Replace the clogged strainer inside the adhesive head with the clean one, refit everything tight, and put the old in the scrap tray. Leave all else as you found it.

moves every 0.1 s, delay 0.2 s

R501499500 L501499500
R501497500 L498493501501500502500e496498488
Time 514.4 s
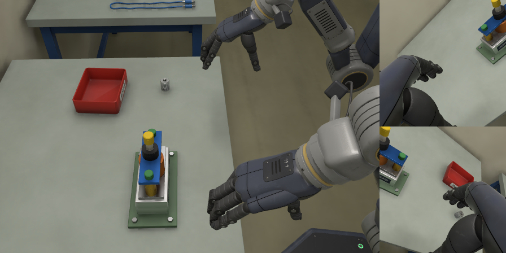C545 R525633427500600500401500512096t515488623i521606624m504606625r487607622l472604602e598641434 L527625325500600500599500488096t515512623i521394624m504394625r487393622l472396602e586641322

R501493500 L496488502501500503500e492494467
R501490500 L500492500500500501500e495491452
R501484500 L505495498500500498500e496487448
R502474499 L505488499500500498500e489478448
R501472499 L503484499e485475455
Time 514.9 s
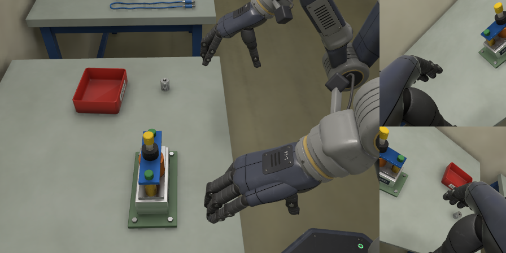C545 R525628427500600500401500512096t515488623i521606624m504606625r487607622l472604602e594640435 L526621326499600500599501488096t515512623i521394624m504394625r487393622l472396602e583637303

R501481500e481490507 L502489500e490482472
R501490501e490493510 L501493501e494489486
R498486499499499502500e490490521 L501494501e495492492
R494479496499499505500e487479546 L502494501500500500500e495492492
R498487499500499502500e492469569 L502494501e495492492
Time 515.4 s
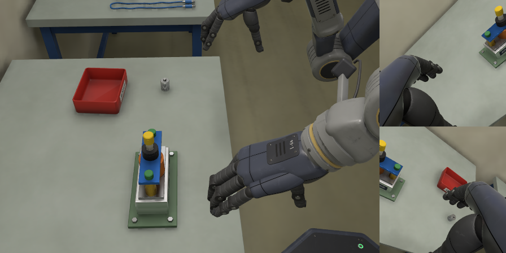C545 R524617426499600499401499511096t515488623i521606624m504606625r487607622l472604602e584634441 L526616325500600500599500489096t515512623i521394624m504394625r487393622l472396602e579628289

R507502505500501496500e502469566 L501494500e495493493
R508503506e502479538 L501494501e495493493
R504495502e497488514 L501494500e496492493
R502490499500500500500e493489507 L501494499e496491492
R501487499e491484510 L501492499e494488490
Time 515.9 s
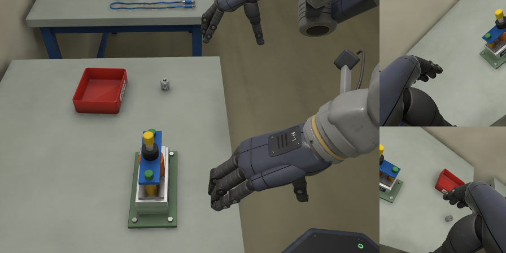C545 R525614427500600500401500512096t515488623i521606624m504606625r487607622l472604602e582621466 L527613326500600500599500489096t515512623i521394624m504394625r487393622l472396602e576624284

R501487500e492483510 L501491500e494487490
Re496491506
hold
hold
R501499500
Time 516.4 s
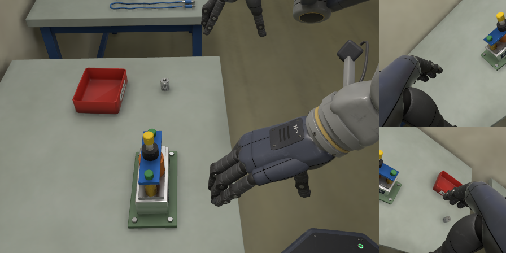C545 R525610427500600500401500512096t515488623i521606624m504606625r487607622l472604602e579615470 L526610326500600500599500489096t515512623i521394624m504394625r487393622l472396602e574620281

hold
hold
R502499500 L502499500
L503499500
hold
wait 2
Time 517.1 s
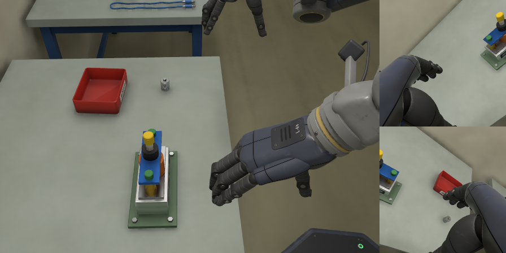C545 R525610427500600500401500512096t515488623i521606624m504606625r487607622l472604602e579615470 L527610325500600500599500489096t515512623i521394624m504394625r487393622l472396602e574620281

B501501503
B506504514
B513509531
B519514547
B523517557
B525519561
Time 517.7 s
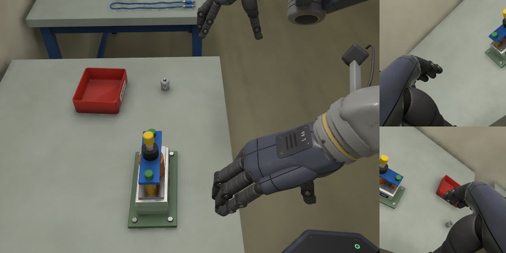C545 R519609418499600499400499505096t515488623i521606624m504606625r487607622l472604602e565615461 L527609317500600500600500495096t515512623i521394624m504394625r487393622l472396602e577620272

B524518558
R504498500500500500500 B520515550
B514510536
B507505519
hold
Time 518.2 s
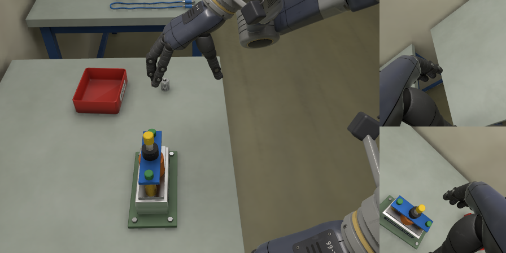C545 R498610381500600500401500484096t515488623i521606624m504606625r487607622l472604602e536615437 L527610284500600501599500516096t515512623i521394624m504394625r487393622l472396602e587620255

hold
hold
hold
hold
hold
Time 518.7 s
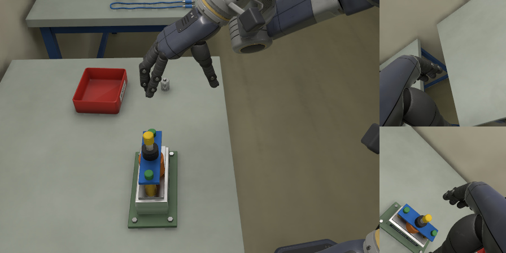C545 R498610380500600500402500482096t515488623i521606624m504606625r487607622l472604602e535615436 L529609283500600500598500518096t515512623i521394624m504394625r487393622l472396602e587620254

hold
R502499502
hold
hold
R501502500 L501502500
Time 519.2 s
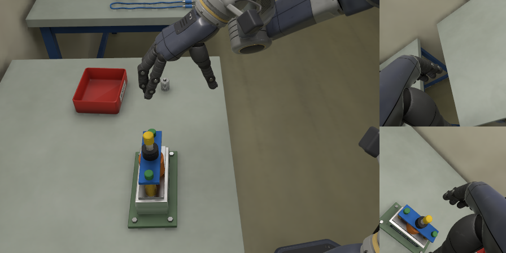C545 R497610379500600500402500482096t515488623i521606624m504606625r487607622l472604602e535615436 L529610283500600500598500518096t515512623i521394624m504394625r487393622l472396602e587620254

R501509500e500509500 L501509500e500509500
R501517500e499517500 L501517500e499517500
R501522500e501522500 L501522501e500522501
R501524500e503523500 L501523501e503523502
R501522501e502522500 L501521500e502522501
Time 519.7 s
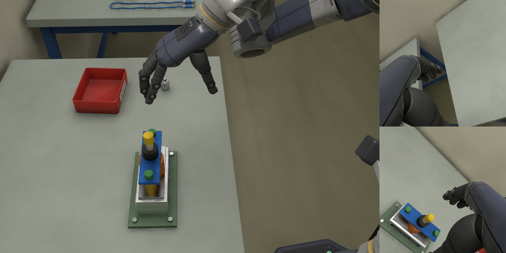C545 R497614379500600500402500482096t515488623i521606624m504606625r487607622l472604602e536619436 L529614283500600500598500518096t515512623i521394624m504394625r487393622l472396602e588624254

R501520501e500521500 L501520500e500521501
R501519501e499519500 L501519501e499520500
R501515500e496516499 L501515501e496516498
Re495509499 L501507500e495508497
hold
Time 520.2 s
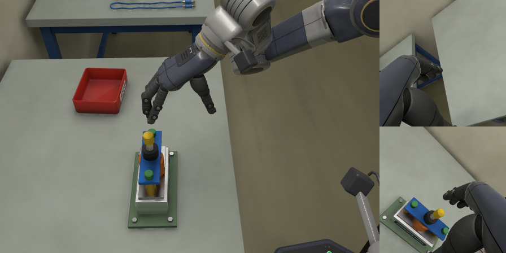C545 R497628379500600500402500482096t515488623i521606624m504606625r487607622l472604602e536633436 L529628283500600500598500518096t515512623i521394624m504394625r487393622l472396602e588638254

hold
R502500501
hold
hold
hold
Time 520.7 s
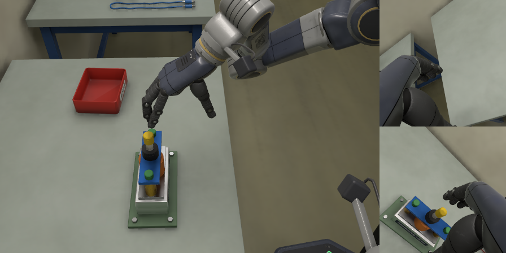C545 R497628379500600500402500482096t515488623i521606624m504606625r487607622l472604602e535634436 L529628283500600500598500518096t515512623i521394624m504394625r487393622l472396602e587639254

Ri501500500m501500500r500484501l500495502
Ri502500500r500456492l502471507
Rm502500500r502437465l506442492
Ri502500500r503451448l507441464
Rr502477456l505465455
Rl501491468
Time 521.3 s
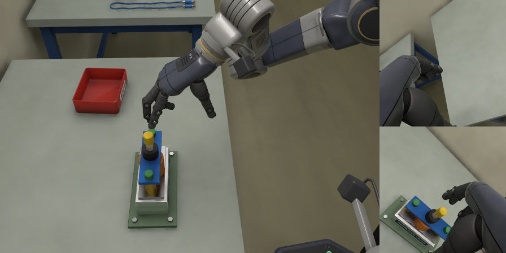C545 R497628379500600500402500482096t515488623i523606624m506606625r489543591l477548596e535634436 L529629283500600500598500518096t515512623i521394624m504394625r487393622l472396602e587639254

Rr500500495l500500488
Rt500502501i500496501m500498500r500500496l501500494
R496492503500506500500t500511501i500486501m500489500e491486504 L502497495e504496494
R489482506500514500500t500511501i500486501m500488500e481464514 L504495487e511491486
R489482506500513500500t500513501i500489500m500488500e483462515 L505492479e519486481
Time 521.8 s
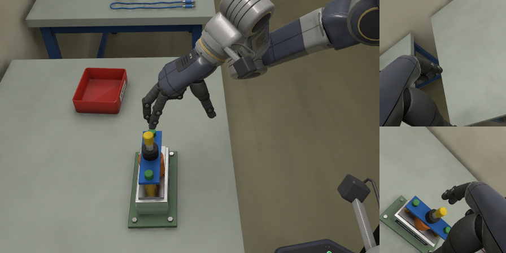C545 R497628379500600500401500483096t515489623i524603625m506605625r490540568l479538562e535634436 L529628283500600500598500518096t515512623i521394624m504394625r487393622l472396602e587639254

R493487504500507500500t500512500i500490500m500488500e491477508 L506490473e525482479
R497492502t500513500i500489500m500488500 L506491474e525482481
Rt500512500i500490500m500488500 L505493480e521485486
R501499501t500510500i500497500m500496500r500501499l500501499 L503495490e512491492
Rt499500500i500499500m500499500r500501500
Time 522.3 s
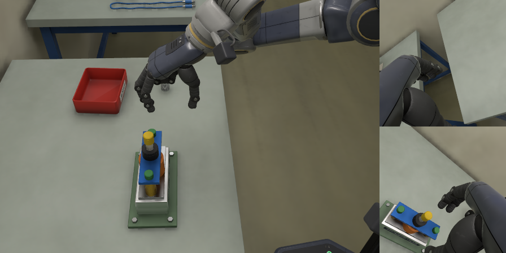C545 R493621381500600500400500498056t515511624i524581626m506583625r490540566l479539560e529620441 L531624269500600500598500518096t515512623i521394624m504394625r487393622l472396602e600629243

Rt500504499i500496499m500497499
R501500501t502523495i499485498m500486497r500500498l500500498
Rt500503500i500498500m500498500r500499500l500499500
Rt500496501i500503501m500501501r500500501
hold
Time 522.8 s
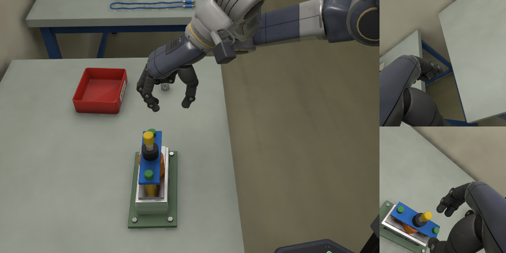C545 R492621381500600500400500498029t516528622i523571625m506573624r490540565l479539558e529620441 L531624268500600500598500518096t515512623i521394624m504394625r487393622l472396602e601628243

hold
hold
R496507501500516500500e495481507
R491513501500532500500e488457511
R490513502500538501500e485441507
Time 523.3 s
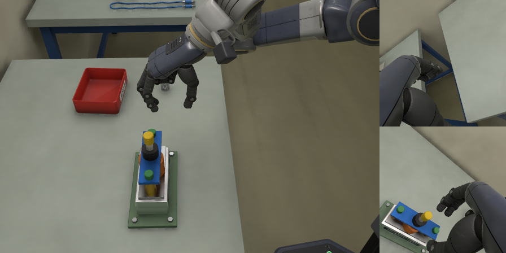C545 R492622381501600500400501508047t515516625i524578626m506578625r490540566l478539559e528617442 L531623269500600500598500518096t515512623i521394624m504394625r487393622l472396602e601628243

R491512502500540500500e484435495
R492511502500541500500e486439484 Le498500500
R492510502500541501500e489447477
R492509502500541501500e491458471
R492510502500541501500e493470470
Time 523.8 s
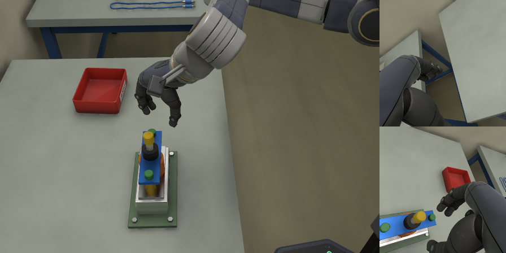C545 R486630382500600501434500575047t515516625i524578626m506578625r490540566l478538559e520584437 L531623268500600500598500518096t515512623i521394624m504394625r487393622l472396602e601629243

R491512502499541501500e493481468
R490513502499538500500e494489470
R492512502500525500500e496495478
R495509502500511500500e498500489
R498504502e499501496
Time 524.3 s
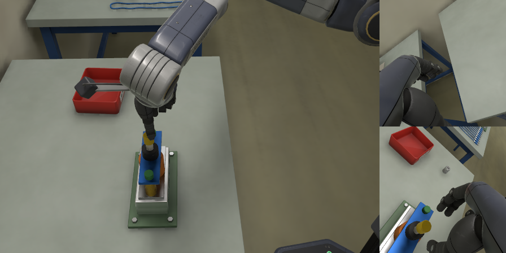C545 R481636383500600500495500600047t515516625i524578626m506578625r490540566l478539559e518575424 L531624268500600500598500518096t515512623i521394624m504394625r487393622l472396602e601629243

L502499501
R501500501
hold
R501502501
R501513501e500499497
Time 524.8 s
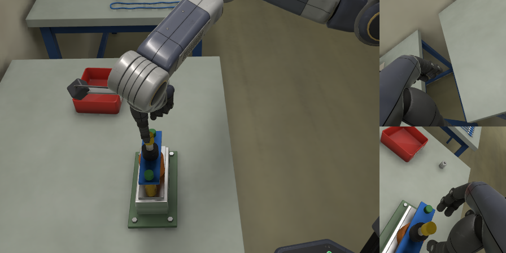C545 R480638383500600500500500600047t515516625i524578626m506578625r490540566l478539559e517574421 L532624268500600500598500518096t515512623i521394624m504394625r487393622l472396602e601629243

R500525501e500496492
R500530501e499500491
R501531501e497509493
R501524501
R501515501
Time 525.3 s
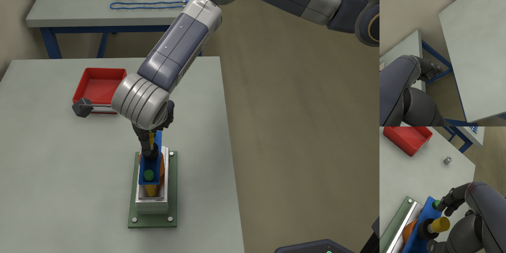C545 R480649383500600500500500600047t515516625i524578626m506578625r490540566l478538559e517574419 L531624268500600500598500518096t515512623i521394624m504394625r487393622l472396602e601629243

R501507501 L501499501
hold
hold
Rt500505500i500495500m500496500
Rt500506500i500494500m500495500
Ri500494500m500495500
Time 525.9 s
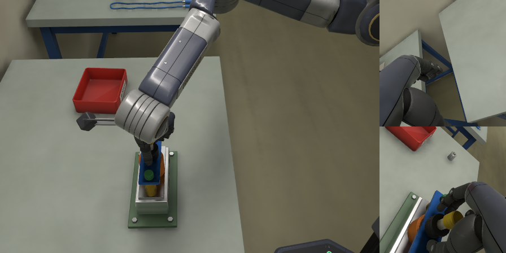C545 R480656383500600500500500600046t515516625i524577626m506578625r490540566l478538559e516578418 L531624268500600500598500518096t515512623i521394624m504394625r487393622l472396602e601629243

Rt500505500i500494500m500495500
Rt500505500i500493500m500495500
Ri500493500m500495500
Rt500500499i500498500m500495500
Rt500503499i500496499m500499500
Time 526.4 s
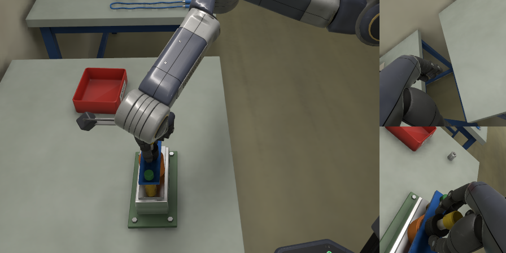C545 R480655383500600500500500600032t515523625i524569626m506570625r490540566l478539559e516578418 L531624268500600500598500518096t515512623i521394624m504394625r487393622l472396602e601629243

Rt501514497i499492498m500496498r500500498l501501499
Rt502525493i498487496m500491496r500500497l501501498
Rt502531490i498484495m500487495l501501497
Rt502529490r500500497
Ri498483495r500500497l500500498
Rr500500497l500500498
Rr500500497l500500498
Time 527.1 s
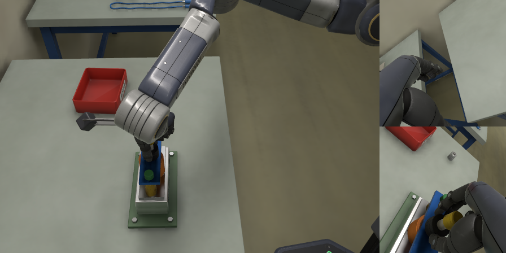C545 R480656383500600500500500600028t516525624i524567626m506568625r490540563l479540556e516578418 L531624268500600500598500518096t515512623i521394624m504394625r487393622l472396602e601629243

R501500501500496501500t502532488i497481494m499486494r500500497l500501498
R501500501499475501500t503535486i497480493m499484493l500501498
R501499502500453500500r500501497l500501498e508480523
R501499502500444500500t500535486i496479493l500501498
R500499502500447500500t497535486m501486494e514481533
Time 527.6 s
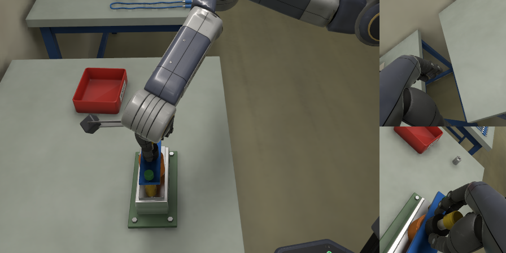C545 R479656383499600500474500596026t520526624i525567626m505567624r490540559l478541553e518574423 L531624268500600500598500518096t515512623i521394624m504394625r487393622l472396602e601629243

R501499501500467500500t496535486r500501499l500501499
R501499501500489500500
hold
Rt497535486i497480493r499501499
R501500502500497500500t497528490i498483495m501488496l500500499
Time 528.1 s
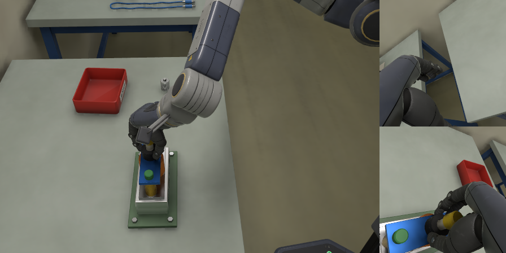C545 R480656383500600500422500562026t518526624i524567626m505567624r490542557l478542551e522568433 L531624268500600500598500518096t515512623i521394624m504394625r487393622l472396602e601629243

R501500502500478500500t496523493i498486496m501491497
R501500503500459500500t498525492i497486495m501489496r500501499
R501500503500452500500t500527491i496485495m500488496e522510548
R501500503500452500500t501530490i496484495m500487495e525523552
R500500503500458500500t501529490e523522541
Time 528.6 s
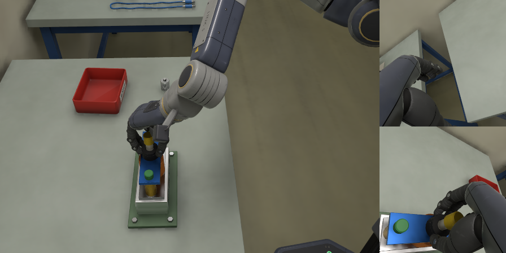C545 R480655382500600500403500525027t514525624i525566626m506568625r490543556l478542550e528569446 L532624268500600500598500518096t515512623i521394624m504394625r487393622l472396602e601629243

R500500503500464500500i497484495
R500500503499467500500e517508521
R500500503499469500500e513509516
R500500503500471500500
R499501502500473500500
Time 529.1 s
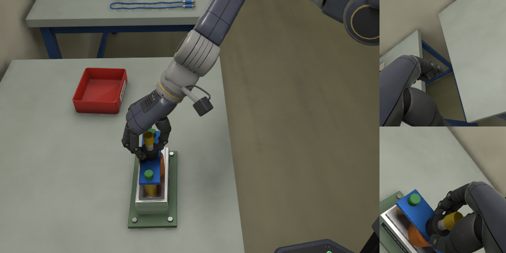C545 R480655383500600500412500453027t514526624i525566626m506568625r490543555l478542550e537576462 L531624268500600500598500518096t515512623i521394624m504394625r487393622l472396602e601629243

R499500502500472500500t502528491
R499500502500469500500e504541509
R499500502499467500500
R499500502499465500500
R499500501500458500500
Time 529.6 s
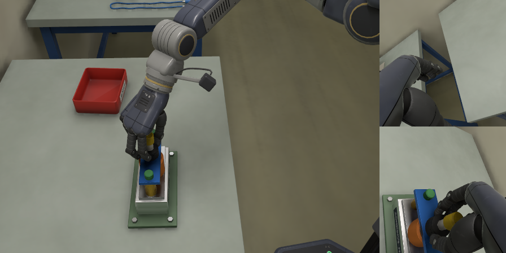C545 R480655383500600501451500413027t515525624i525566626m506568625r490543555l478542550e539590465 L531623268500600500598500518096t515512623i521394624m504394625r487393622l472396602e601628243

R499500501500452500500e473516471
R499500500500449499500
R499500500500449500500
R499500500500449500500e469496451
R499500500500454499500t501520494i497488496m500492497
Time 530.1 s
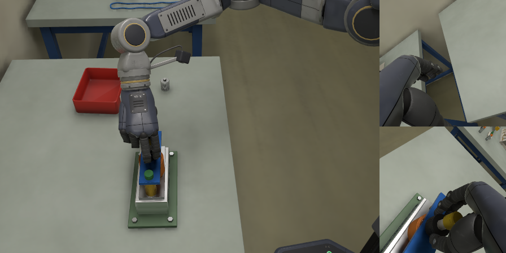C545 R480655383499600500535500406027t515526624i525567626m506568625r490543555l478542550e527599450 L531623268500600500598500518096t515512623i521394624m504394625r487393622l472396602e601629242

R500500499500474499500t500506499i499496499m500497499
R500500499501499500500t500499500i500501500m500501500
R500500500501528501500t499498500i500502500m500502500e513502526
R500501501500549501500t499497500i500503500m500503500
R501500502499557500500t500496500i500504500m500504500e533504550
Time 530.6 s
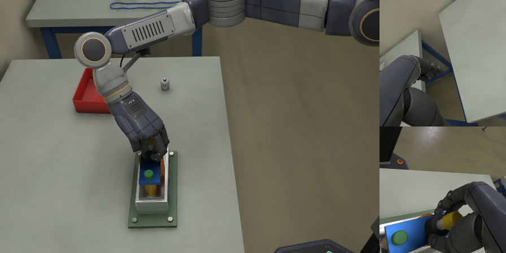C545 R479655383499600501570501429030t516524625i526569626m506569625r490543555l478542550e523598443 L531624268500600500598500518096t515512623i521394624m504394625r487393622l472396602e601629243

R501499501499557500500t500495499i499505499m500506500r500499502l500500503e533495544
R502498500498551500500t500497500i498504499m500503500r500498506l501497504
R502498499498545500500i499501500m500500501r500498504l501499505e519475522
R501499499499540500500t500501500r500498506l501498506
R501500500500533500500m500499500r500499505e505462504
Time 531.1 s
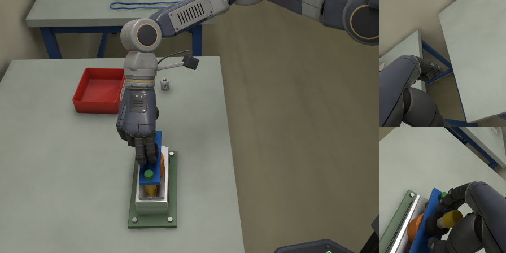C545 R479655383500600500477500403041t515519624i524575625m506575625r490541559l478540553e538592464 L531623269500600500598500518096t515512623i521394624m504394625r487393622l472396602e601629243

R501500501500528501500l501499504
R501500500499527501500
R502499500499527500500r500500502e496479491
R502499500500527499500
R501499500500528500500
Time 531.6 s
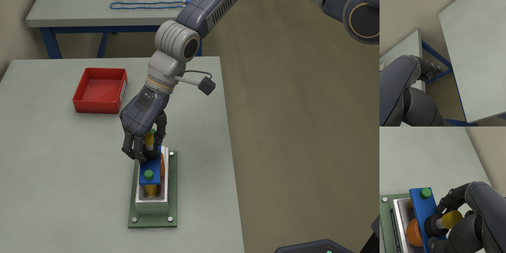C545 R479656383499600500430500429039t516520624i524574626m506574625r490540565l479539559e538576463 L531624268500600500598500518096t515512623i521394624m504394625r487393622l472396602e601629243

R500499500500529501500
R500499500499531501500
R501500500499540500500e480510479
R501500500500550500500
R501499500500555500500e469512457
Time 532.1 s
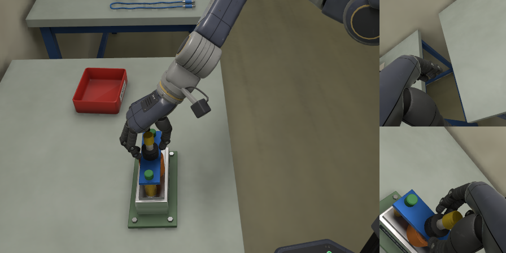C545 R479656383500600500401500484039t516520624i524574626m506574625r490540566l479539560e532576455 L531623268500600500598500518096t515512623i521394624m504394625r487393622l472396602e601629243

R501499500500557500500
R501500500500558500500e475517452
R502500500500559499500t499502500i499496499m500498500
R502500500500559499500t499504500i499493499m500496500e485510455
R503501500501556499500m500496500e490492456
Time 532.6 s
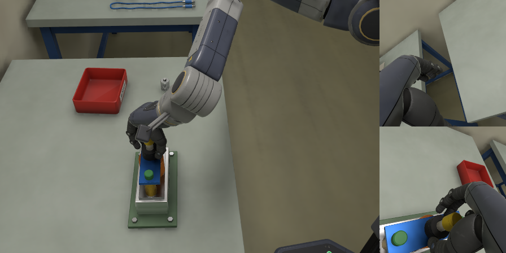C545 R479655383499600499438500579039t516520624i524574626m506574625r490540566l479539560e518585432 L531624268500600500598500518096t515512623i521394624m504394625r487393622l472396602e601629243

R502499500500537499500t500499500i500496500m500496500e495485469
Ri500501500m500496500
Rm500498500e500495496
Rt501509499i500497499m500497499r500500499l500500499
Rt502520496i499491498m500492497r500500497l500500498
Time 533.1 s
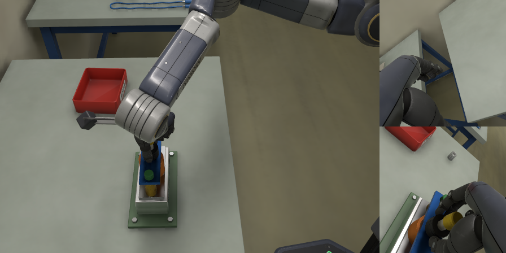C545 R479655383499600500501500600033t515521624i524569625m506569625r490540566l479539560e516580419 L531624268500600500598500518096t515512623i521394624m504394625r487393622l472396602e601629243

Rt502525493i499488497m500490496l501500497
R501500500500498500500m500489495r500500497
R500500501500480500500t502524493i498487497m499487495r500500497l501501497
R500500502500456500500r500500497e506484520
R500499502500445500500t502524493r500500497l500500498
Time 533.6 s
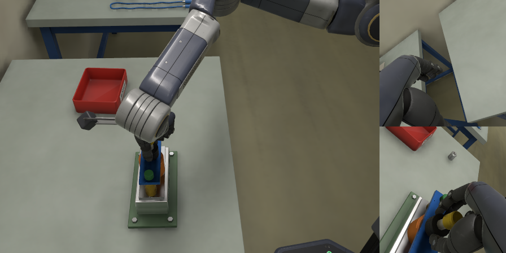C545 R480656383500600500499500600028t516525624i524568625m506568625r490540563l479539557e516580419 L531624268500600500598500518096t515512623i521394624m504394625r487393622l472396602e601629243

R501500502500443500500t502527491i499486496m500487495r500500497l500500498e515479537
R500500502500442500500l500500498
R500500502500443500500r500501497l500501498e523486544
R501500502500446500500e525502547
R501501501500450500500e527517551
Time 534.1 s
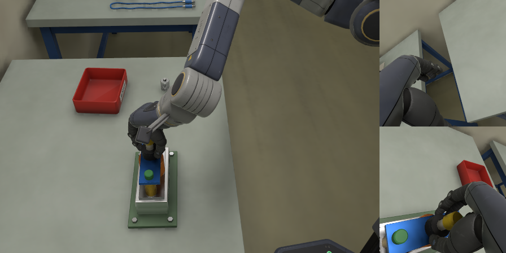C545 R479655383500600500410500544027t515524624i524567625m505567624r490540559l479540553e525569442 L532624268500600500598500518096t515512623i521394624m504394625r487393622l472396602e601629243

R500500501499455500500m500488496r500501499l500501499
R500500502499463500500e520514528
R501501501500470500500
R500501501500472500500r499501499l500501499
R500501502499472499500
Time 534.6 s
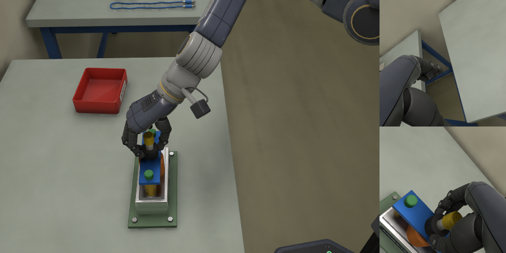C545 R480655383500600500408500460027t515525624i524567625m505567625r490541557l478541552e536575460 L531623268500600500598500518096t515512623i521394624m504394625r487393622l472396602e601629243

R500501502499473499500
R499501501500473500500e503535509
R500501501500473499500
R500501501499471499500
R500501501500465499500
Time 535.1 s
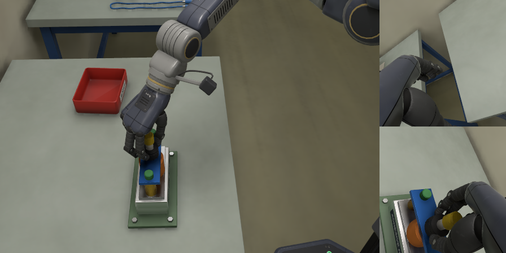C545 R479655383499600501437500422027t515525624i524567625m505567625r490542556l478542551e539581464 L532624268500600500598500518096t515512623i521394624m504394625r487393622l472396602e601629243

R500501501500459499500e484527483
R500501501500454499500
R500501501501448499500t500526491r500501500e468511461
R500501500501443498500
R500501500500442498500e463496441
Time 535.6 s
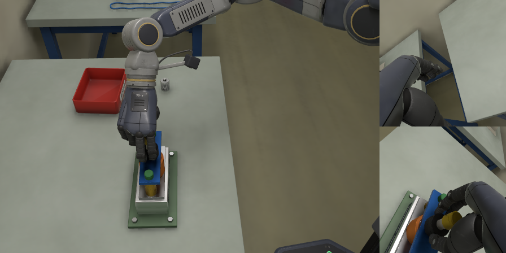C545 R479655383498600500515500401027t516525624i525568625m505567625r490542556l478542551e530598454 L532623268500600500598500518096t515512623i521394624m504394625r487393622l472396602e601629243

R500500500500456499500t500513497i498492498m500494498
Rt501500500i500499500m500499500r500499500
R500501501500511499500t500498500i500501500m500501500
R501501502500538499500t499497500i500502500m500503500e517504534
R501501502500553499500t499496500i500503500m500504500
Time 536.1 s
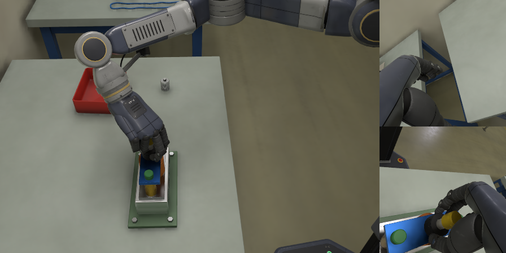C545 R479655383499600500575501433029t517524624i525569625m505568625r490542556l478542551e522597440 L531624268500600500598500518096t515512623i521394624m504394625r487393622l472396602e601629243

R501499502500558500500i500503500m500504500e534502548
R502498501499556500500e532494540
R502498499498549500500e525484529
R502499499498544500500t500499500i499500500r500500501l500499501e515469518
R502500499498538499500r500498503l501497503
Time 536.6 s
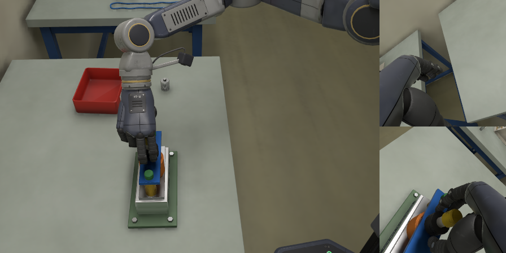C545 R479656383499600502497502400038t516520624i525574626m505573625r490542556l478542551e535597460 L531623269500600500598500518096t515512623i521394624m504394625r487393622l472396602e601629243

R501500500499532499500m501501500r500499506l500499504e501462498
R501500501500528500500t499500500r500499504l501498504
R502499500499527500500r500501505l501499505e497476492
R502499499499528500500r500501504l501499504e498502499
R502500500500530500500l500500504e496522501
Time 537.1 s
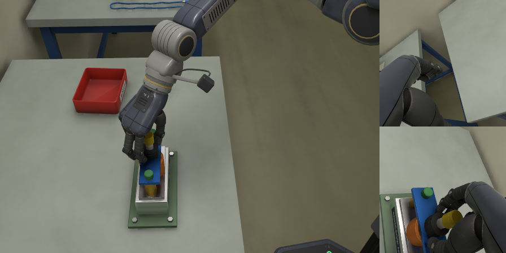C545 R479656383500600501430500428039t515520624i524574626m506574625r490540561l478540555e538575462 L531623268500600500598500518096t515512623i521394624m504394625r487393622l472396602e601629243

R500499501500532500500r500500502l500500502
R499499500500533501500
R500499500500541501500r500499501
R501499500500550500500e472512468
R501500499500555500500e467510455
